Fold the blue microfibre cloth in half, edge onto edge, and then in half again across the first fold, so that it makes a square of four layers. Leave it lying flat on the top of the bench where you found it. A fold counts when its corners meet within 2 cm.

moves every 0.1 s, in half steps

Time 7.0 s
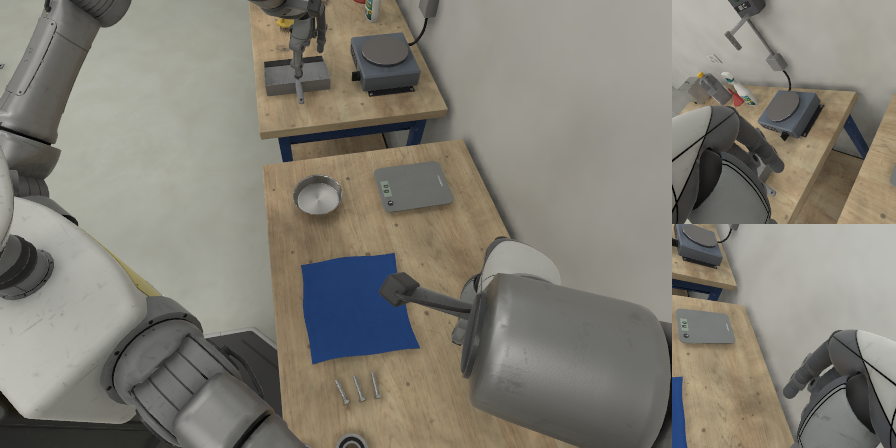C559 R541600286500600500558500581045t512508634i516592636m506547580r489543571e531613211 L488606412501600500463501407046t512492634i517406636m506453580r489456571e396572415

R496562507t502509500i500491500e491544480 L469528498500464500500t502490500i500511500e505494494
R497568509t502509500i500491500e485542475 L469532493500462500500t502491500i500511500e505480486
R499570510t502509500i500490500e485542478 L467538488500462500500t502491500i500511500e506470479
R498566511t501508500i500495499e490544485 L468538484501462501500t501492500i499505500e509466476
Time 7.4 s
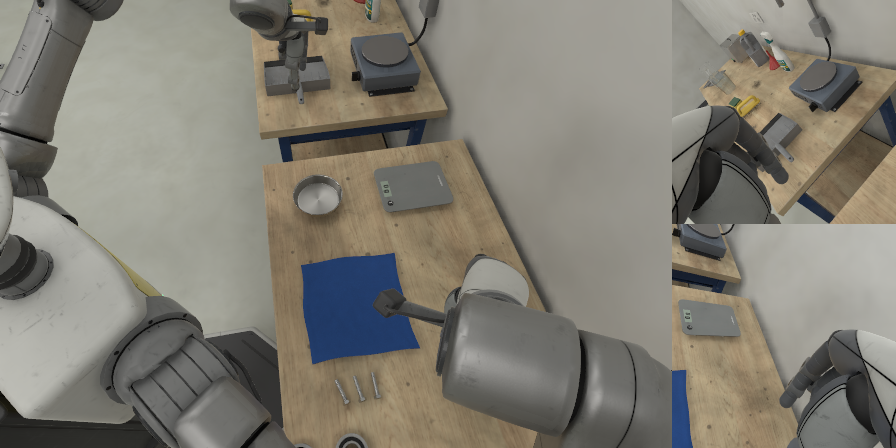C559 R542615288500600500558501582027t514520634i516581636m506547580r489543571e529622207 L482614411501600501491501400028t514480634i517419636m506453580r489456571e396568413

R498566511i500495499e491544489 L468538481500462503500i500505500e512468473
R500566514t500502499i501491498 L468538478499462501500t500498499i501508499m500500499e515470470
R502564516501502499500t500498500i500501500 L467540477499462501500t500502500i500501500m501500500e516470468
R502562516501506499500t500501500i499500500 L467540474500462500500t500499500i499500500e519470468
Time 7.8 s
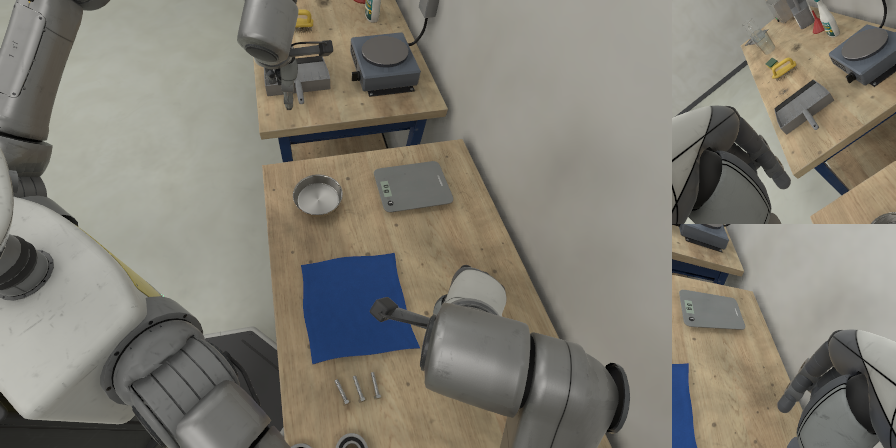C559 R543630292500600500559500581023t514522634i517577635m506547580r489543571e526631204 L475623406500600501520501402023t514477634i517423635m507453580r489456571e398561407

R503560514500508500500t500510499i500492499m500500499r500500499 L467538471500462500500t500491498i500509498m500500499r500500499e523484475
R506560514500510500500t500501500i499501500m501500500 L466538469499464501500t500500501i499500500m500500499e527510492
R509558517501512499500t500499500i500502500m500500501r500500501 L468540464499464501500t500501500i500497500m500500501r500500501e530524500
R512556517501514499500i499504501r500500501 L469542463499462501500
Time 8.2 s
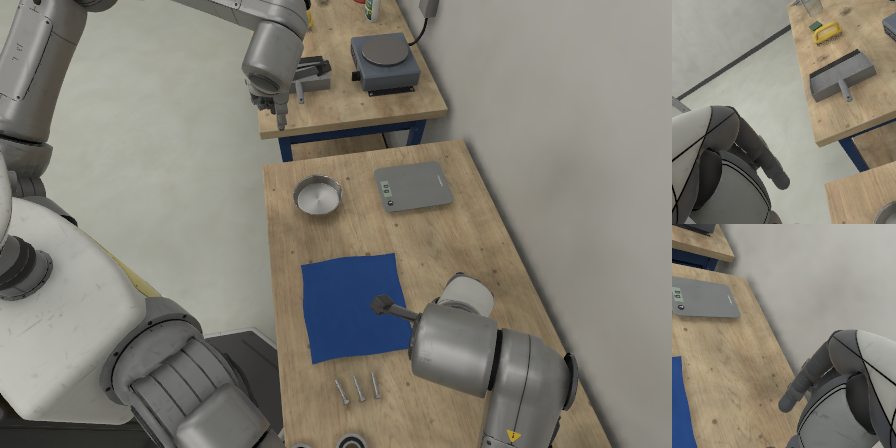C559 R545643295500600500565500576020t514525634i516577635m507547580r489543571e524636203 L469632399501600501546501411021t514475634i516424635m507453580r489457571e401560404

R513556515501516499500 L470542461499462501500t500501500
R513556512503520500500 L470542459499462501500
R515552511501522499500 L472540454499462501500
R517550511501524499500 L473540453499462501500
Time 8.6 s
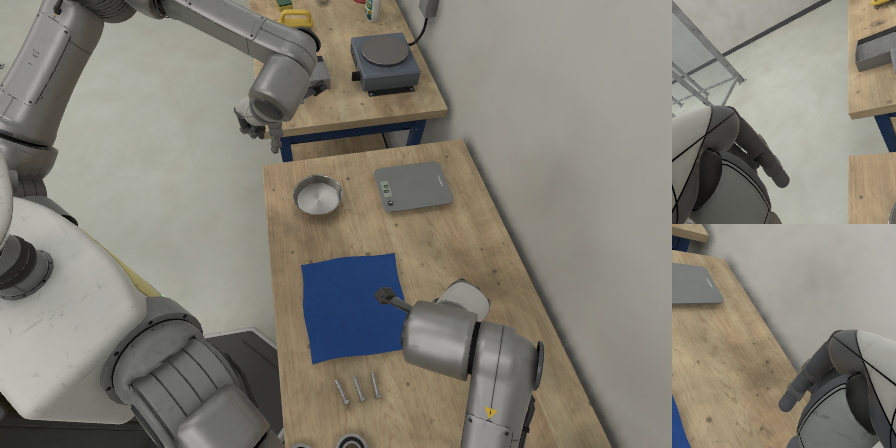C559 R549656298500600500576500565021t514525634i516577636m506547580r489543571e523639202 L463641390500600502570501429022t514476634i516423635m507453581r489456572e407565404

R520550511501526499500 L474542451499462501500
R520548511501528499500 L477542448499464501500
R520546508501532499500 L478540447497464500500
R521546506500534497500 L481540444497462500500
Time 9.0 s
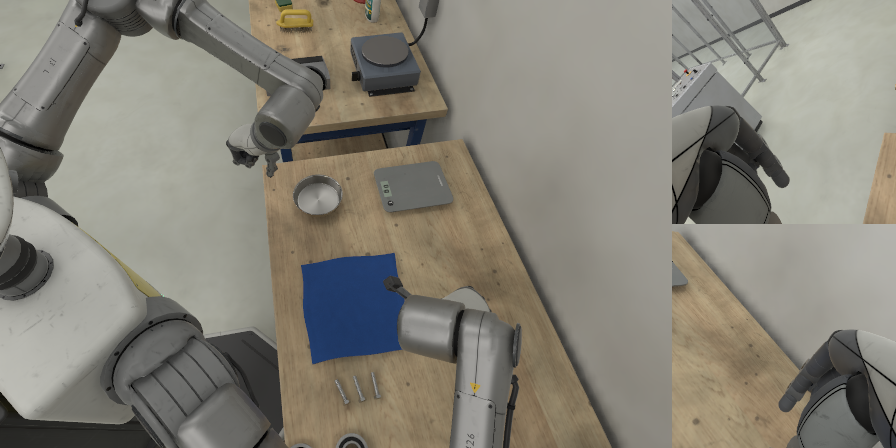C559 R554667300500600500589500546021t514525634i516577636m506547580r489543571e525640204 L459650379499600502587501451022t514476634i516423635m507453581r489456572e413570404

R519544506500534497500 L483542443497462500500e531528493
R517542505501534499500 L485542442497464500500
R516542501501534499500e515512525 L487542441497462500500
R514540500500534497500e515520528 L490540438497462500500
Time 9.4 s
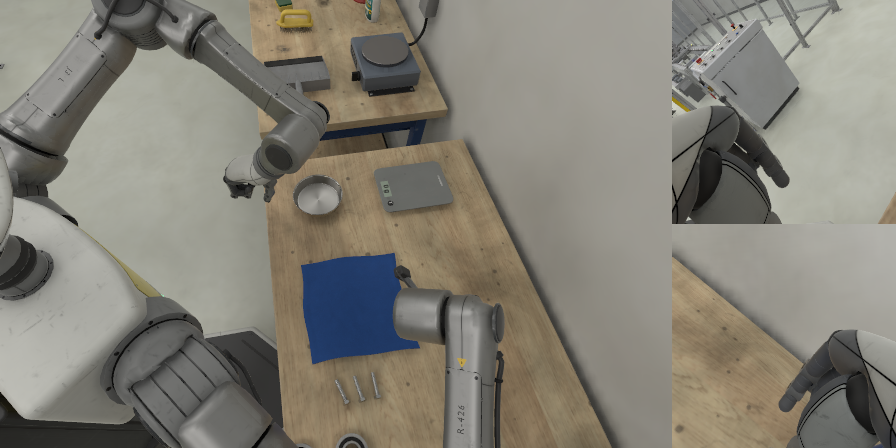C559 R559677301501600501597499522021t514525634i516577636m506547580r489543571e528640208 L456659367499600502597502478022t514476634i516423635m507453581r489456572e418576402

R511540502499534499500 L492540438497462500500
R510538501500534500500 L495542438497462500500
R508538500501534499500e517506529 L498542438496462499500
R506536500500534497500e521492528 L501540435496464499500
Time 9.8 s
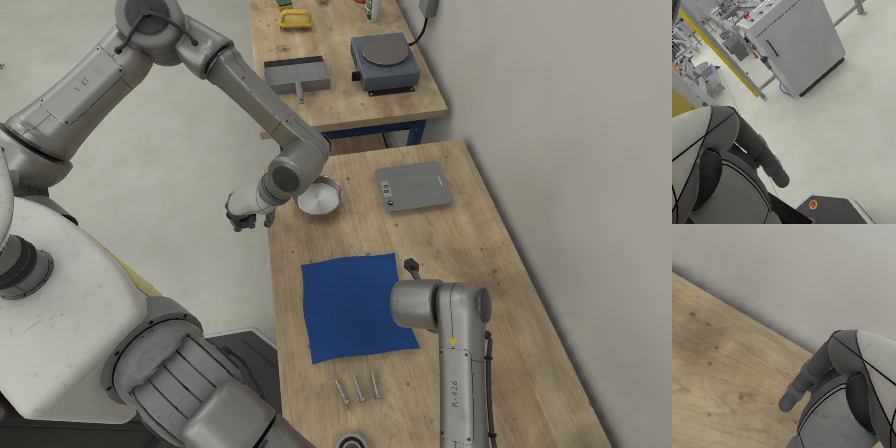C559 R562686301501600500600499497021t514525634i516577636m506547580r489543571e531643214 L455668354498600501600502506022t514476634i516423635m507453581r489456572e424583401

R504534498499534499500e522492532 L502540433496462499500
R501532499500532500500e518502533 L504542435497462500500
R500530497500532500500e517504532 L508542436497462500500
R499530499500534500500e517506535 L513540436497462497500
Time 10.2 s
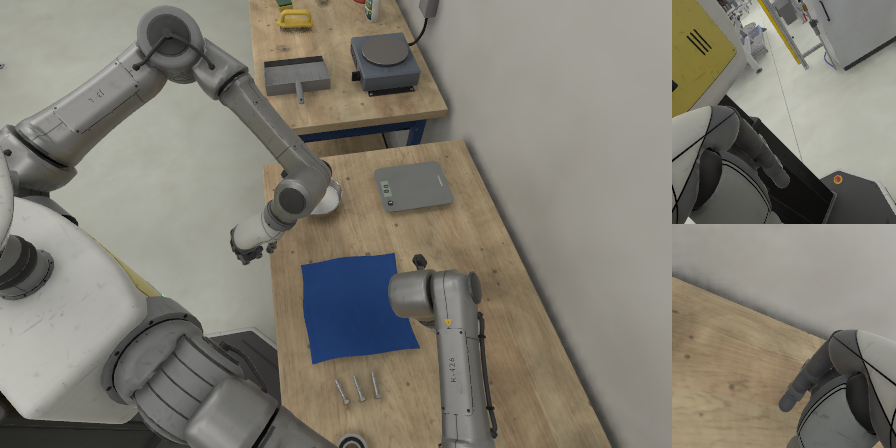C559 R563693301502600500596498472021t514525634i516577636m506547580r489543571e535643220 L457678340497600501594503534022t514476634i516423635m507453581r489456572e430590398

R496530499499534499500e517510538 L513540436497464497500
R493528499499534499500e515514536 L515540437497464497500
R490526502500534500500e514516535 L519542439497462497500
R489524500500534500500e511518535 L522540441496462496500
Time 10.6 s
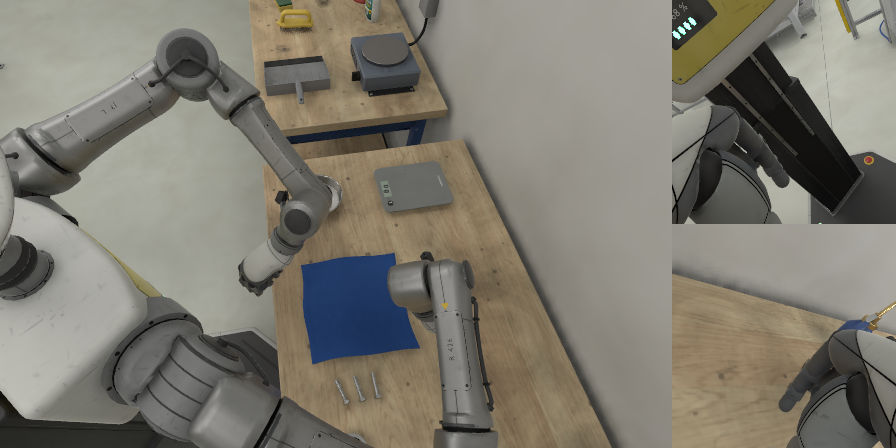C559 R562700301502600499585498448021t514525634i516577636m506547580r489543571e539645228 L461687327497600500581503559022t514476634i516423635m507453581r489456572e435598395

R487524502499532499500e512512536 L525538444496462496500
R486522503499532499500e518492539 L525536447497462497500
R483520503500534500500e523472540 L527536448497462497500
R483518503500534500500e521472542 L530534451497462497500
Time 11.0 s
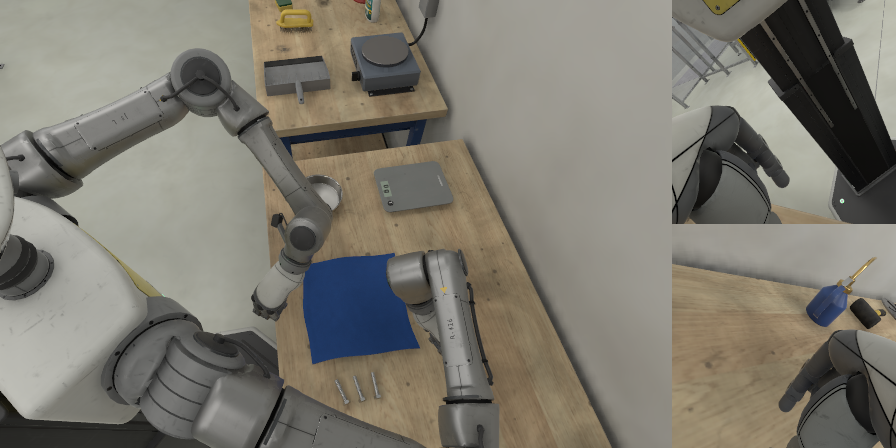C559 R559705302503600499570497428021t514525634i516577636m506547580r489543571e542643236 L466695316497600499561503579022t514476634i516423635m507453581r489456572e438605392

R482518505499534501500e520476543 L531532455497462497500
R479516505499534501500e517482543 L534528458498462496500
R478514506500534500500e514486538 L534528461498462496500
R476512505500532500500e510494536 L534526464498462496500
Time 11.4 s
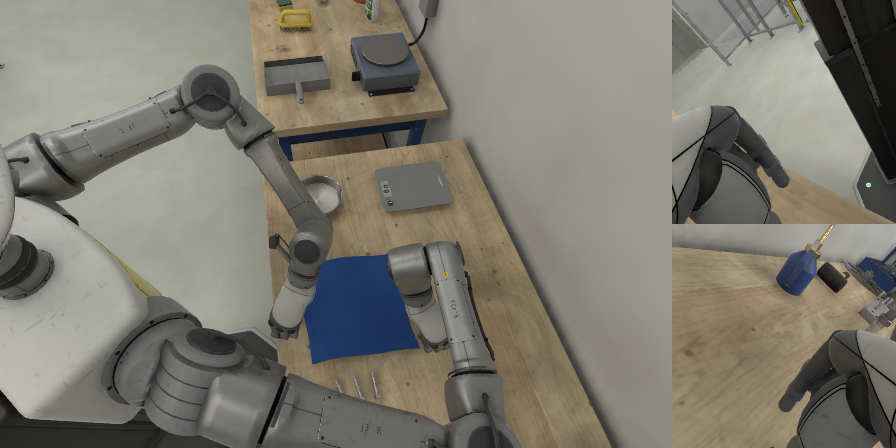C559 R555710303502600498549497413021t514525634i516577636m506547580r489543571e546639244 L474702308497600498536502593022t514476634i516423635m507453581r489456572e441610389

R475510506500530500500e507502534 L534524466497462494500
R476510508499528501500e507502531 L537522472497464494500
R479510508500524503500e505502527 L536522476497466497500
R480508506501522501500e502506521 L533520479497468497500
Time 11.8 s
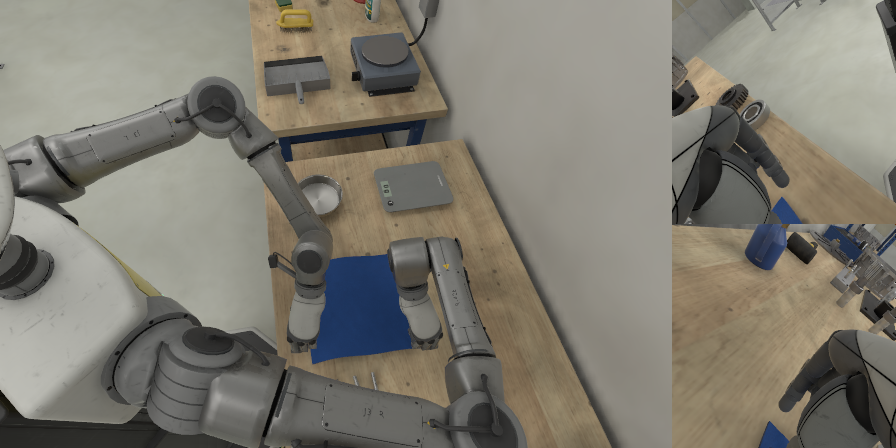C559 R551712305501600497531497405021t514525634i516577636m506547580r489543571e547639251 L482708302498600497510503599022t514476634i516423635m507453581r489456572e443614386

R482504505500520500500e502506518 L531518482498470496500e504522493
R482502505500516500500e502502518 L528516485498474496500e503528497
R485502505500514500500e502500516 L522514488500478497500e501532499
R487500505500510500500e502500513 L520512491500482497500e500528500
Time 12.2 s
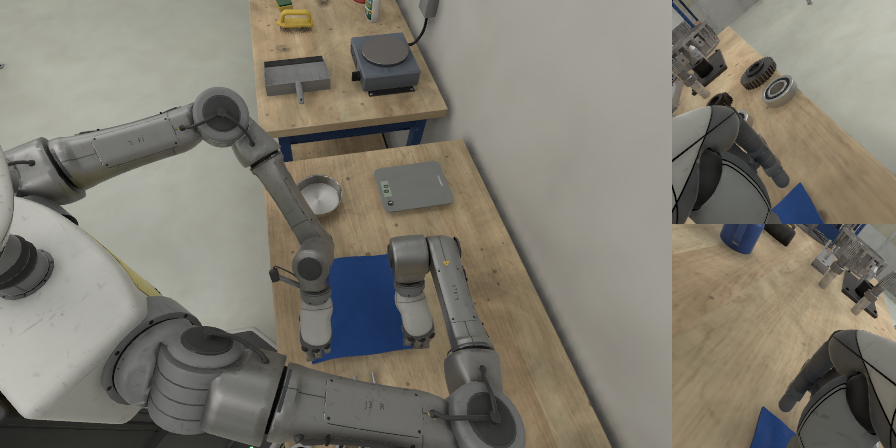C559 R548713306501600497519496402021t514525634i516577636m506547580r489543571e548640254 L487712299499600497491503600022t514476634i516423635m507453581r489456572e444619385

R492500503500508500500e502498510 L517510494500484497500e501524499
R494498500e502496507 L510508495500488497500
R496498499e502496504 L504504496
L499500499500498500500
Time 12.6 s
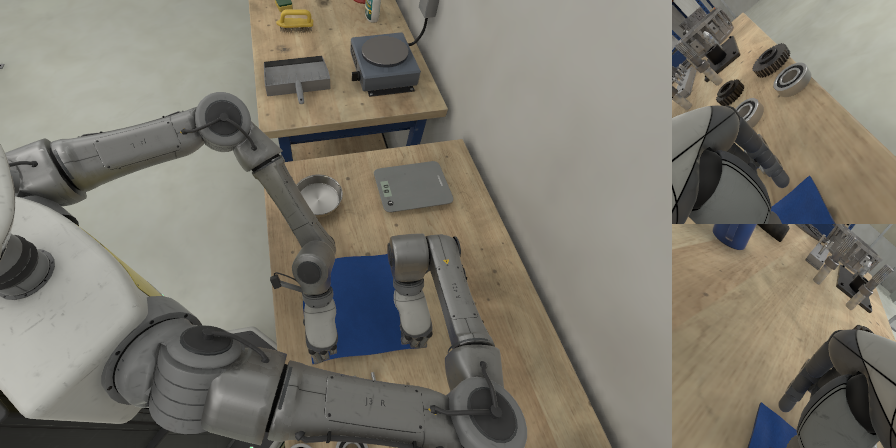C559 R547713306501600497516496401021t514525634i516577636m506547580r489543571e548639255 L490713298501600497484503599022t514476634i516423635m507453581r489456572e444622385

hold
L497498500
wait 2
R494496500500502500500 L496498499
L494498497
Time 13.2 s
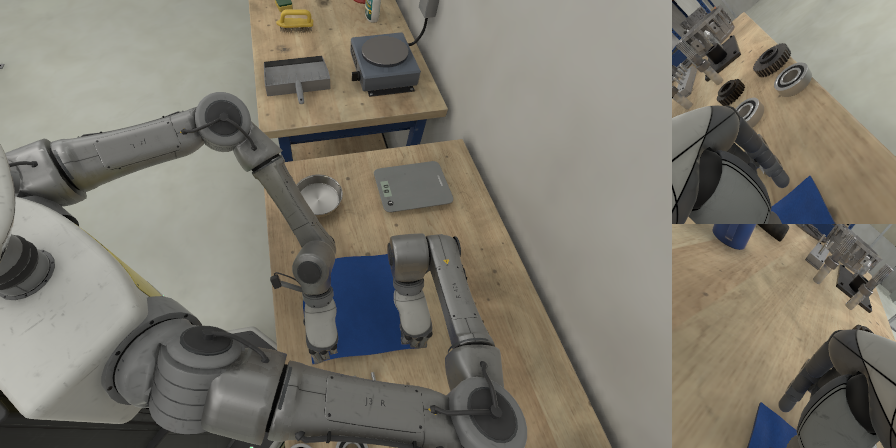C559 R547713306501600497516497401021t514525634i516577636m506547580r489543571e548639255 L490713298500600497484503599022t514476634i516423635m507453581r489456572e444622385

R496496499500500500500
hold
hold
hold
R499512499 L494510500
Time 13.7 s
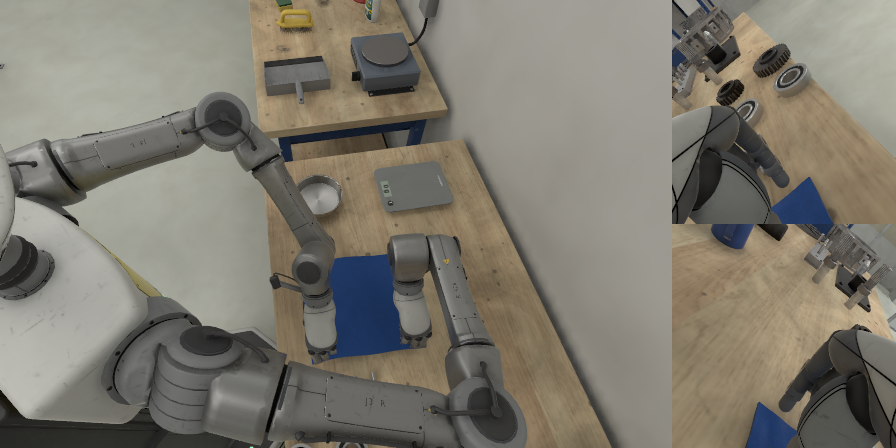C559 R547713306501600497516497401021t514525634i516577636m506547580r489543571e548639255 L490713298500600497484503599022t514476634i516423635m507453581r489456572e444621385

R500528497 L494526500
R500534497 L494534500
R500530497 L494530500
R499520499500500500500 L494522500
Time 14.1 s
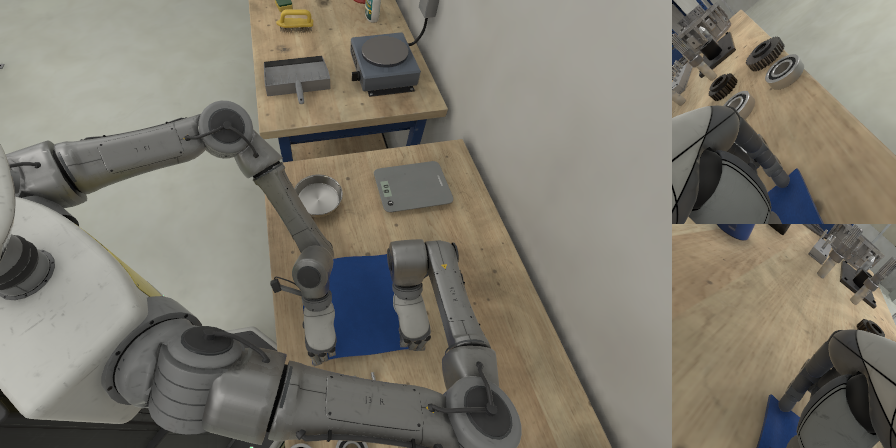C559 R547720306501600496516496401021t514525634i516577636m506547580r489543571e548642255 L489720298500600496484504599022t514476634i516423635m507453581r489456572e444627384

R499512499 L496514502i500499500
R499508499t500499501 Lt500496500i500503500m500500499r500500499
L496510499t501492499i501508499m500500497r500500497
R499506499t499498501i500499500 L496508499t501487498i501512498m500500496
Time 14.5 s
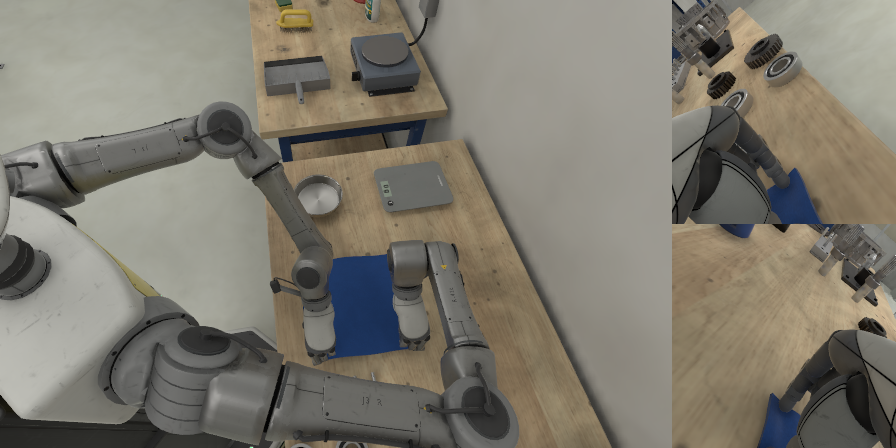C559 R547720306501600497516497401020t514526634i516578636m506547580r489543571e548642255 L489720299501600498484502599019t514475634i517425635m507453579r489456570e444626384

Lt501488498i501510498m500500496r500500497
R499506499 L497506497t500492499i500503499m500500497r500500497
R499504499i500498500 L497504497t500497500m500500497r500500497
Rt500502501i500495500 Lt500489498i501509498m500500497r500499497
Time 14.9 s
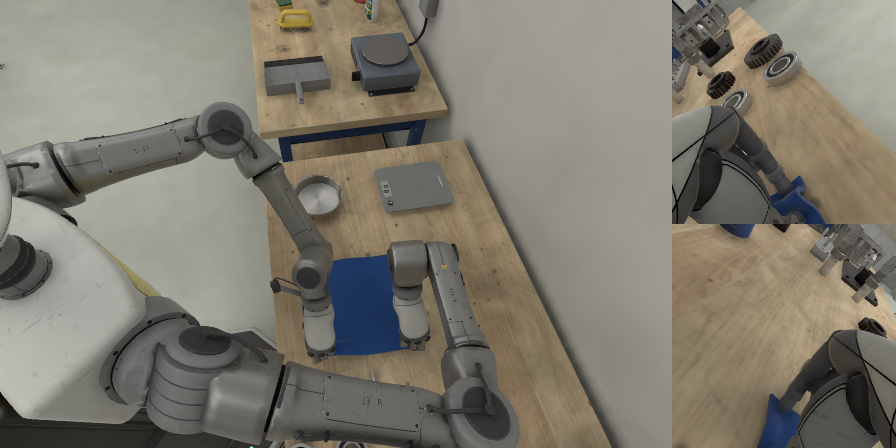C559 R547720306500600497516497401020t514525634i516577636m506547580r489543571e548642255 L489720299500600497484503599007t516466632i517433633m507453575r489456566e444626384

Rt500504500i500494500 Lt502478492i503519493m500500497r500499497
Rt501505500 L496506499499500499500t502478492i503519493m500500497r500499497
Rt501510498i501490498m500500499r500500499 Lt501486496i502512496m500500497r500499497
Rt502523494i503479493m500500497r500500497 L496504499t500493498i501507498m500500497
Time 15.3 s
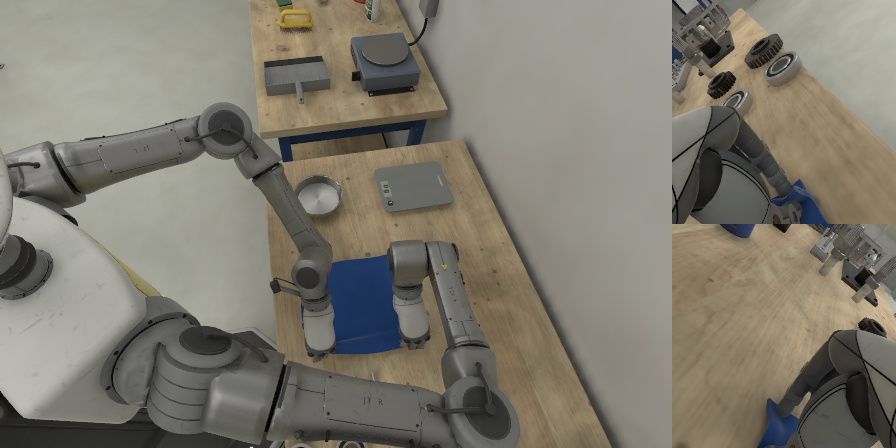C559 R547719306500600497516497401014t515528634i516570635m507547580r489543571e548642255 L489720299501600497484503599000t518458631i518439632m507453570r489455562e444627384

Rt503529490i504473489m500500496r500500497 L496506499t499496500i500504500m500499498r500499498
Rt501518494i502485494r500500497 Lt499499500i500502500m500499498
Rt500508498i501494499m500500497r500500497 Lt499502502i500499501r500499499
R499502499t499504499i500498500m500500497r500500497 Lt499503502i499498501m500500501r500500501
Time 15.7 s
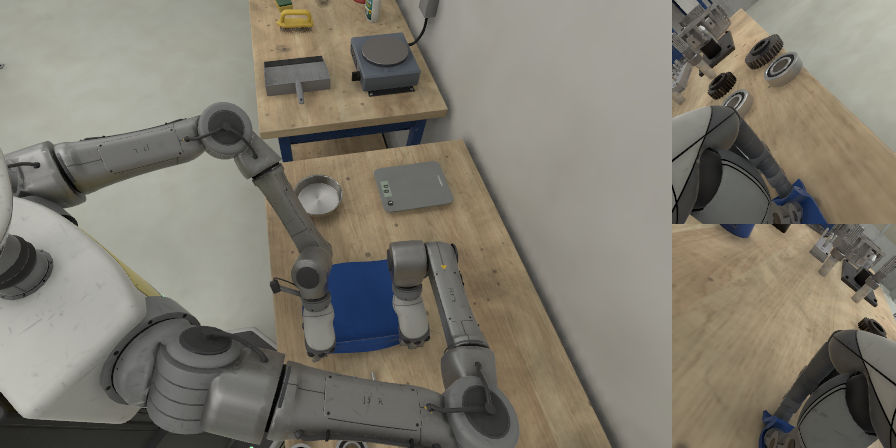C559 R547720306501600497516497401000t517540632i518559632m507547576r489543567e548642255 L489720299501600497484503599000t517458632i518438633m507452568r489454560e444627384

R499504499t499502500i500500501m500500497r500500497 Lt499504502i499498501m500500503r500501502
Rt499500501i500501501m500500497r500501497 Li499498501m499501504r500501503
Rt499500501m500500497 L497506500m499501504r500501504
Rt500509497i501491497r500502499 Lt500497499i501506498m500500504
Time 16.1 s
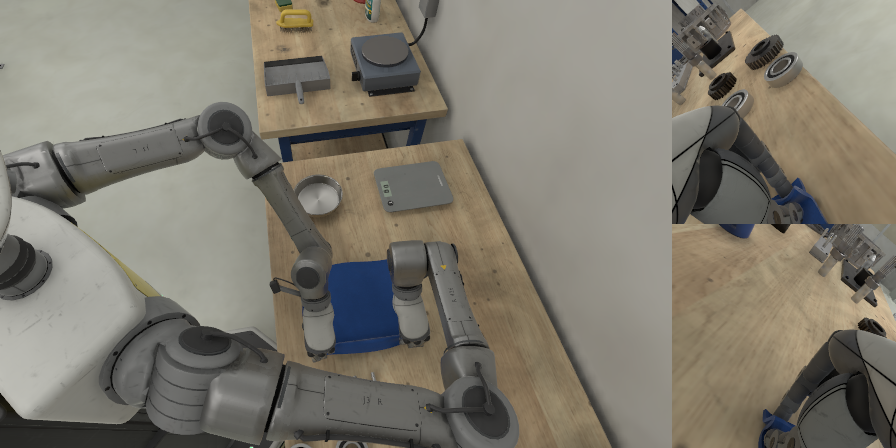C559 R547720306501600497516497401000t517539633i518561634m507547572r489544563e548642255 L489720298501600497484503599000t517458632i517436634m507453572r489455564e444627384

Rt501519493i503482492r500501499 Lt501488496i503515495m500500501r500500501
Rt501519493m500501498r500501498 Lt501482493i503520492m500499498r500499498
Rt501519493i503483493m500501498r500501498 Lt501482493i503520492m500500497r500499497
Rt503527487i505474487m500501498 Lt503474487i506527486m500500497r500499497
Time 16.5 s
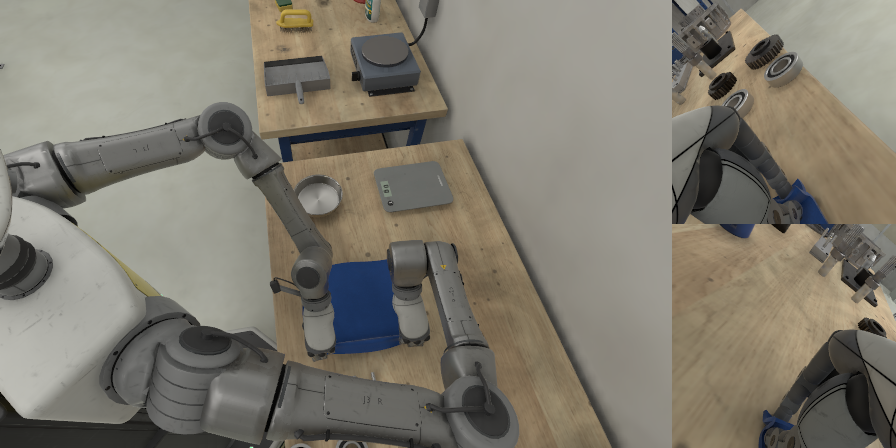C559 R547720306501600497516497401000t517541632i518559633m507548570r489546561e548642255 L489720299501600497484504599000t518457632i517439634m507452571r489454563e444627384

Rt503529487i505473486 L496508499t503473487i506528486m500499497r500499498
Rt503530486i505472485m500500499 Lt503472486i506529485
Rt503530486i505472485 Lt503472486r500500499
Rt503530486i505471485r500500499 Lt503472486m500500499
Rt503530485 Lt503472486
Rt503531485i505470484 Lt503472486
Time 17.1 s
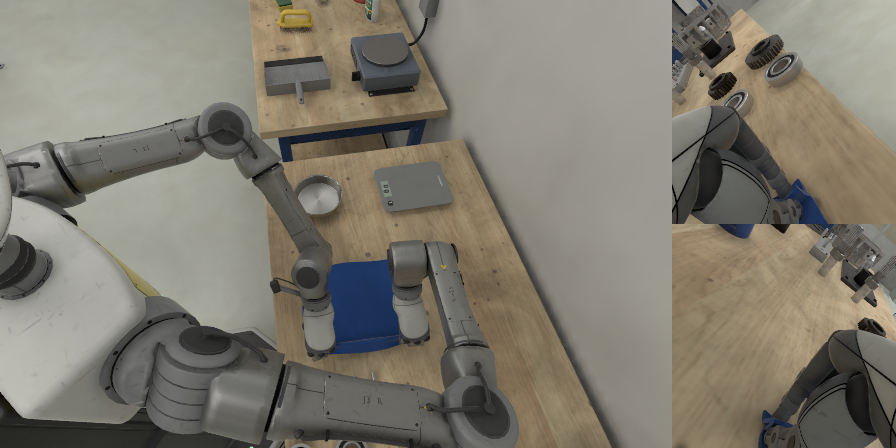C559 R547720306501600497516497401000t517541633i518559634m507549568r489546560e548642255 L489720299501600497484504599000t518456632i518439634m507451568r489454561e444627384

R499492504t504532485i506470484e503492508 L496494504t503472486
R498476511t504532485e506476517 L493478510t503472486e491500519
R494456519t504532485e511460524 L492460517t503471486i506530484e481496529
R490440526t504533484i506470483e511448529 L491444524t503471486e480484533
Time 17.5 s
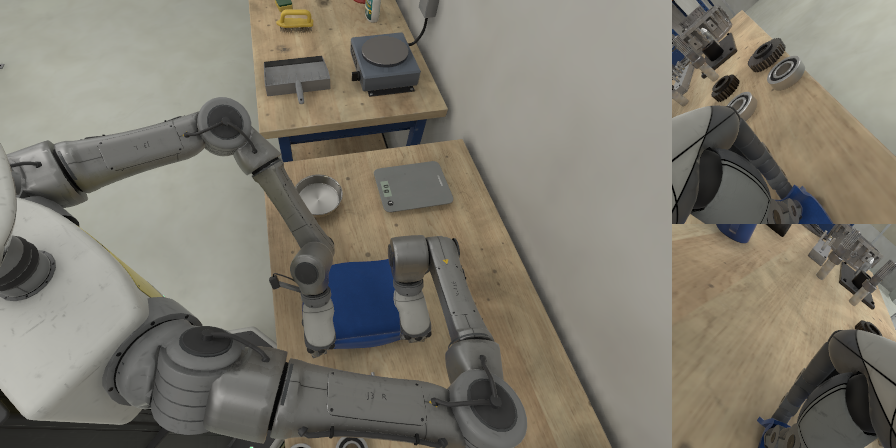C559 R547716308501600497516497401000t517541633i518558634m507549568r489546560e549637258 L489716300501600497484504599000t518456632i518439634m507451568r489454561e442626388

R487442537497500500500t504533484e510452545 L487442537497500500500t503471486e476480540
R485450551494502500500t504533484i506469483e508462565 L483448550494502500500t503472486
R482456563492502500500t504533484e505468576 L484456559492502500500t503471486
R482458566493500499500t504533484e500468585 L484458564492502500500t503471486i506531484
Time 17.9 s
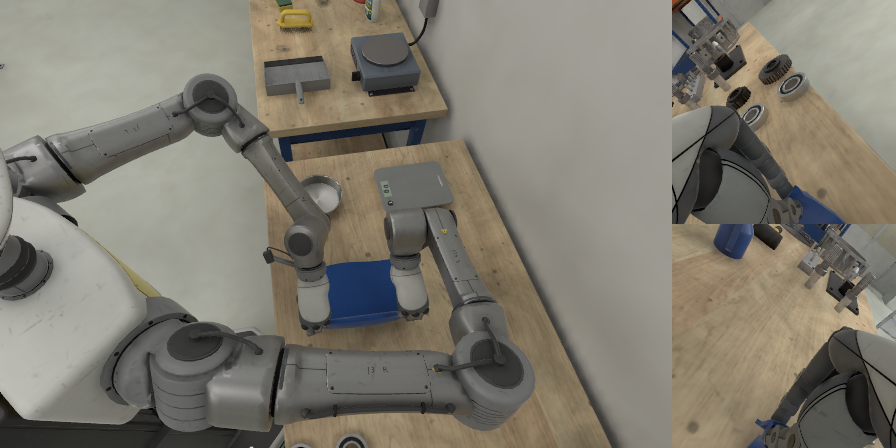C559 R545705318501600493515493401000t517541633i518558634m507549568r489546560e551628271 L486705310502600493485507599000t518456632i518439634m507451568r489454561e434622399

R482468566491500497500t504533484e496470586 L482470566492500500500t503472486
R481482567490500499500t504534484e489478597 L482484566490500499500t503471486
R482504568487500499500t504534484e481490608 L482510566487500499500t503471485i506532483
R484524567484500496500t504534484e473496614 L485528566484500499500t503471485
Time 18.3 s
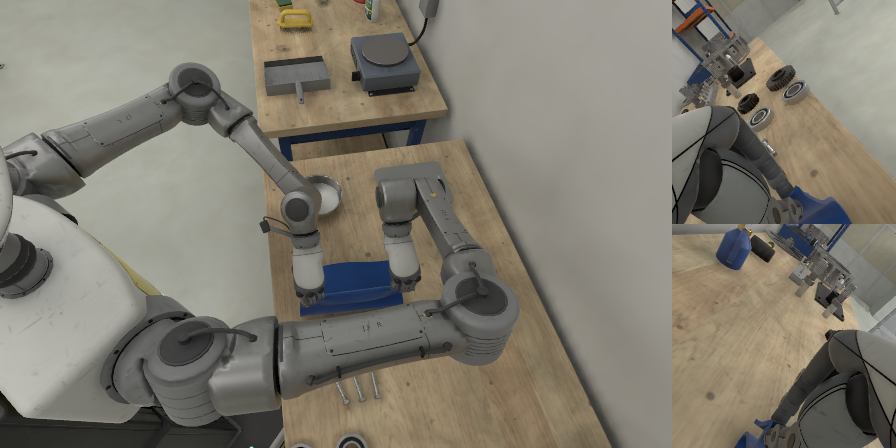C559 R542701333501599485515485402000t517541633i518559635m507549568r489546560e549623291 L483701325503599485485515598000t518455632i518439635m507451568r489454561e422627411

R486540561484500496500t504534483i506468482e465510613 L488542560483500498500t503471485
R489548556484500496500t504534483e458516609 L489548556483500498500t503471485
R490546546489500498500t504534484i506467482e459520590 L490548543487500499500t503471485
R491542533491500497500t504533484e461522573 L491546533490500499500t503471485
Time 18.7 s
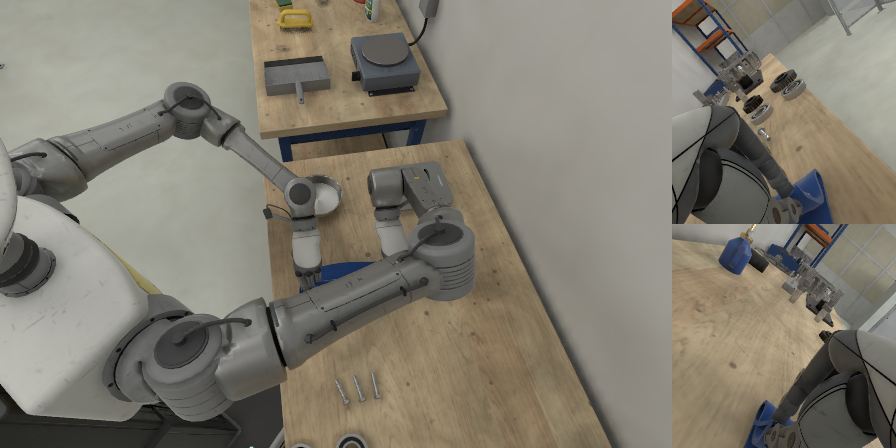C559 R540711345503596473514473405000t517542633i518559635m507549568r489546560e541625313 L482711336504596473485527595000t518455632i518438635m507451568r489454561e410643416

R494536521494498497500t504534483e466516556 L494538521t503471485
R493528516496498499500t504534483i506466481e470512546 L495530514496500499500t503471485
R495516509t504535483e481510529 L496518507t503471485
R497506503t504535483e491502513 Lt503471485
